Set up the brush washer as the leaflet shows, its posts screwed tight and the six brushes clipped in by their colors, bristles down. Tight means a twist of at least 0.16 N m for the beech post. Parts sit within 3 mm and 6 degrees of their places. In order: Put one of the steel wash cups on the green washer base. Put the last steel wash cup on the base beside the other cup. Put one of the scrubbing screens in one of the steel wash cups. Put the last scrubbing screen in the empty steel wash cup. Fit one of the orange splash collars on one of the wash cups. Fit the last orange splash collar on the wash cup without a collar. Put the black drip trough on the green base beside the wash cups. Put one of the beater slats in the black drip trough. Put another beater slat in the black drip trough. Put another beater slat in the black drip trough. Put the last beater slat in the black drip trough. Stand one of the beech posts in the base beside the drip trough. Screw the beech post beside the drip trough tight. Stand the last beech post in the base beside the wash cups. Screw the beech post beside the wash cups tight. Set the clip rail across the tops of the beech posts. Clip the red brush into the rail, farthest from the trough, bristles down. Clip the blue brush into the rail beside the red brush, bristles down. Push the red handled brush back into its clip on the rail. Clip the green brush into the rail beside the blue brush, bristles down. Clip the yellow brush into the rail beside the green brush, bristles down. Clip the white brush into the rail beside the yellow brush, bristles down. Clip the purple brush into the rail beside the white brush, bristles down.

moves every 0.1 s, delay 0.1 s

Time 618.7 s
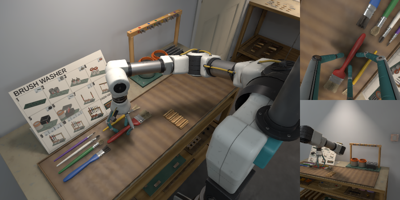C546 R473709405501600505427497568046t500471699i526515700m475515700e552643440

R500502499
R500504499
R500504498
R500499499
hold
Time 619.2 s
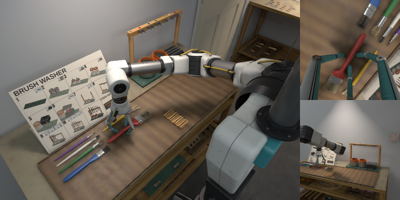C546 R473710405500600505427497568045t500471699i525515699m475514700e552643440

R500499499
hold
Rm499501500
hold
Rt500501500i499499500m502499500
R499498498t500504500i496497500m504497500
hold
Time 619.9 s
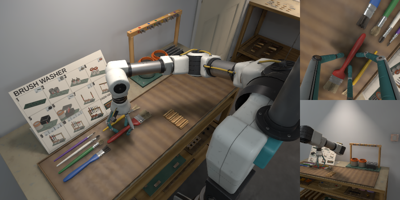C546 R473710405501600505427497568045t500471699i525515699m475514700e552643440

R499497498t500504500i496498500m505497500
Rt500504500i496498500m505498500
Rt500504500i496498500m505498500
Rt500504500i496498500m505497500
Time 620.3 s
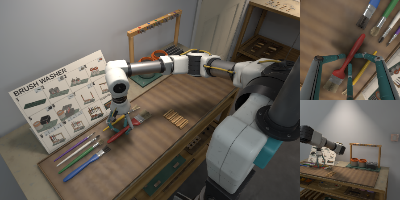C546 R473710405501600505427497568032t500477699i520511699m482511700e552643440

Rt500504500i496498500m504497500
Rt500504500i496498500m504497500
Rt500504500i496497500m505497500
Rt500499500i496497500m501500500
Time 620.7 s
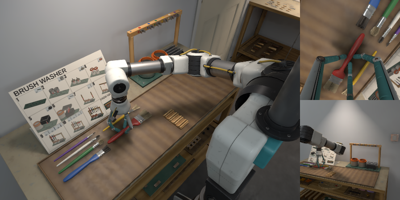C546 R473710405501600505427497568022t500481699i515509700m486508700e552643440

Rt500499500i496497500
Ri495497500
Ri495497500
Ri495496500
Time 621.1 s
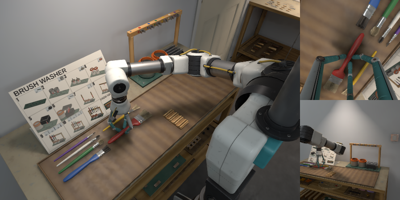C546 R473709405501600505427497568020t500480700i511507700m487508700e552643440

Ri494496499
Ri494495499
Ri494495499
Rt500503499i496496498m504497499
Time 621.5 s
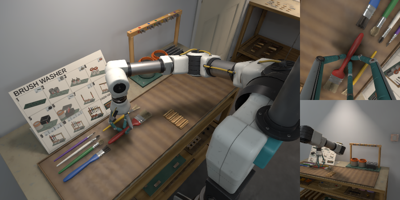C546 R473709405501600505427497568017t500479700i507506700m487508700e552643440

Rt500508498i492494496m509494497
Rt500512496i487491493m513492495
hold
Rt500514496i487488493m511492495
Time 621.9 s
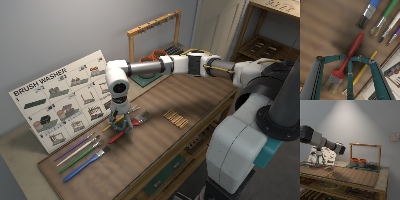C546 R473710405501600505427497568010t500481699i503505699m493505698e552643440

R500497499t500515495i485487492m512491494
R500495499i485486492
R500491499t500515495m512491494
R499488498i486486492
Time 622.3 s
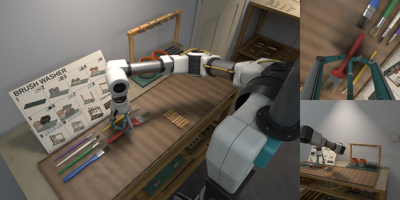C546 R473709405501600505427497568009t500481699i502505699m493505698e552642440

R500485498
R500484498
R500484499
R499486500i487485492m513491494
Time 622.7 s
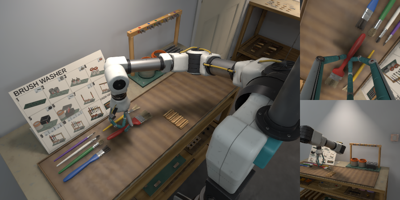C546 R473705404501600505427497568009t500481699i502505699m494505697e551641441

hold
hold
hold
hold
R500502498
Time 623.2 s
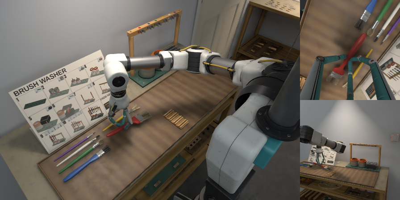C546 R472702405500600505427497568008t500481699i503505699m494504697e551639441

R500506498
R501511498
R501515499
R501515499
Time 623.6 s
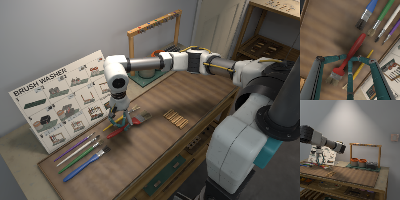C546 R472704405501600505427497568008t500481699i503505699m494504697e551640441

R501513499
R501510499
R500507499t500512497i490489495m509494496
Rt500504499i497496498m503498499
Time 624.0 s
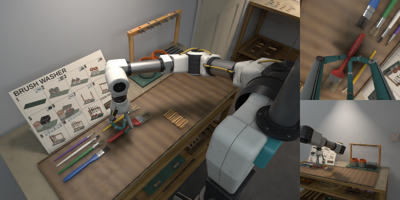C546 R473709405501600505427497568008t500481699i503505699m494504697e551642440

R500501499t500499500i501500500m499500500
Rt500499500i501501500m499501500
Rt500499500i501501500m498501500
Rt500498500i502501500m498501500
Rt500494500i507503500m493503501
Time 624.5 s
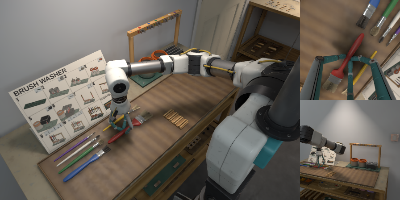C546 R473710405501600505427497568013t500478699i504507699m492506697e552642440

Rt500489500i518508500m486507501
Rt500485500i522510500m482510501
Rt500483500i522510500m481510501
Rt500483500i518509500m482510501
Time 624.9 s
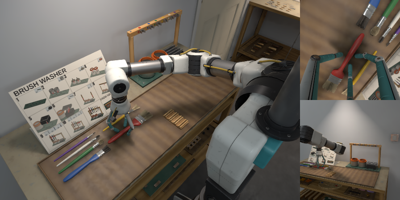C546 R473710405501600505427497568049t500464699i524515699m476514699e552642440

Rt500485500i515508500m485508501
Rt500492500i509505500
Rt500499500
Rt500503500
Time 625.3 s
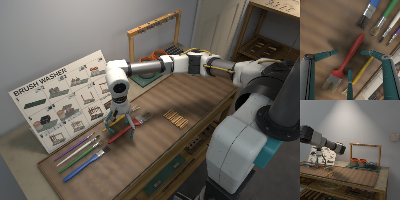C546 R473710405501600505427497568085t500447699i541524699m459524700e552642440

Rt500504500
hold
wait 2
R505497503
R510494509500501500500
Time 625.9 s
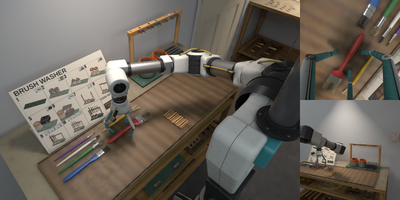C546 R473710405501600505427497568083t500451699i541524699m459524700e552642440

R518494518
R525496525
R530498531
R533499534e541498516
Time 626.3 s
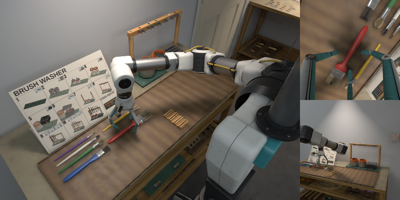C546 R478708411500600505427497569083t500451699i541524699m459524700e557641444

R531500531
R527502525
R519503517
R512502510
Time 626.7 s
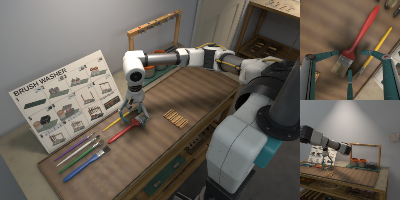C546 R488709421500600505427497569083t500451699i541524699m459524700e569640448

R506501504
hold
hold
hold
R502499500t500503500i498498500m502499500
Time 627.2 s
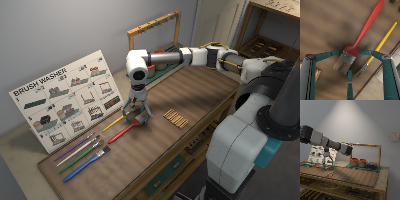C546 R490710423501600505427497569083t500451699i541524699m459524700e573640449

R503499501t500508500i493496500m504497500
Rt500510500i491495500
Rt500505500i496498500m504497500
Rt500504500i497498500m505497500
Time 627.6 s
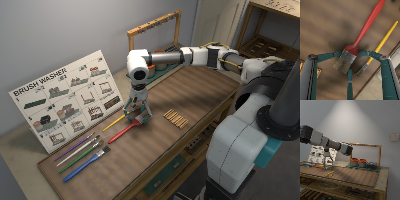C546 R491710424501600505427497569070t500460699i534520699m462522700e574640450

Rt500504499i495497499m506497499
Rt500513498i484491497m516491497
Rt500521495i475485493m525485493
Rt500522495m520485494
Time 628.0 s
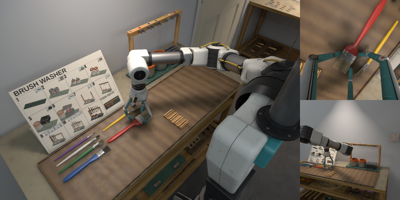C546 R491710424501600505427497569057t500461699i527519698m472520699e574640450

Rt500515497i495488498m502491499
Rt500510499i502493500m495495501
Rt500506500i507496502m491498502
Rt500504500i509497502m490500502
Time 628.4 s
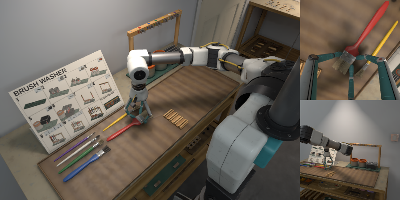C546 R491710424501600505427497569046t500462699i518518697m480517697e574640450

Rt500503500i510499502m490500502
Rt500502500i508499501m492500501
Ri506499500m494500500
Rt500501500i505499500m495500500
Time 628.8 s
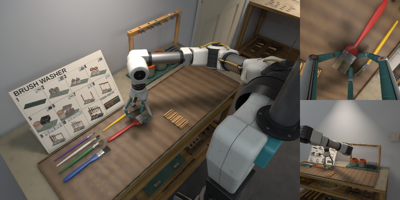C546 R491710424501600505427497569060t500461700i527519699m470520699e574640450

Ri504499500m496500500
Rt500503499i500498500m500498500
Rt500508499i493494499m507495499
Rt500514497i485490496m516490496
Rt500522495i476485492m525485493
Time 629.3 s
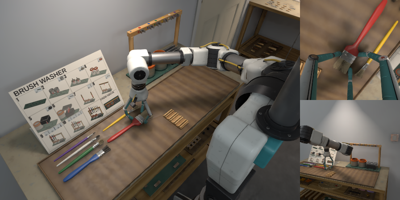C546 R491710424501600505427497569062t500461699i529519699m467520699e574640450

Rt500522495i481485494m517487495
Rt500516497i492489498m506491499
Rt500511498i504492501m495495501
Rt500507499i508495501m491498502
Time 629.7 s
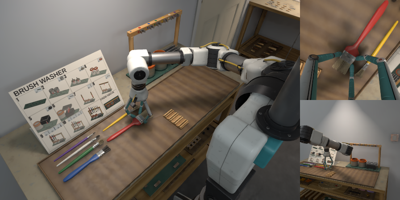C546 R491710424501600505427497569043t500463699i515518696m484517696e574640450

Rt500504500i510497502m489500502
Rt500503500i511498502m488500502
Rt500501500i508500501m491500501
Rt500501500i506501501m493501501
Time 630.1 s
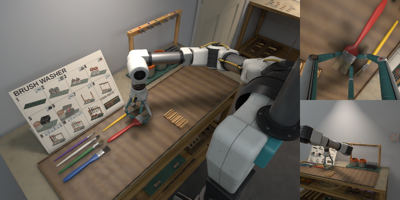C546 R491710424501600505427497569055t500461699i523519698m474520698e574640450

Rt500503500i497498499m504498499
Rt500510498i486493496m516493496
Rt500518497i476488493m526488493
Rt500520495i478488493m520489494
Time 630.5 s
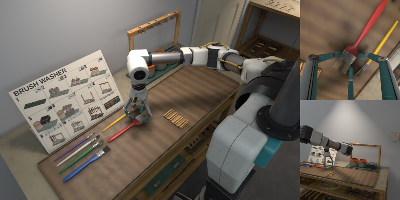C546 R491710424501600505427497569055t500461699i524520698m474520698e574640450

Rt500527495i485482495m513484496
Rt500528494i492482497m507484497
Ri495482497m506484497
Rt500526494m506483496
